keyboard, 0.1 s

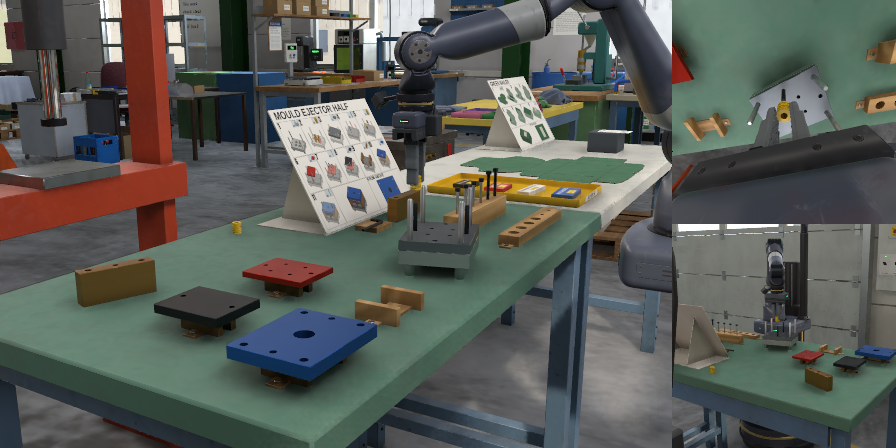R 143 235 1341, 1 100 0, 45 0 89, 19. Base. Camera 1252, 0 23 97, 100 1 0

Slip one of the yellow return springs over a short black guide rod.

> f5 x6
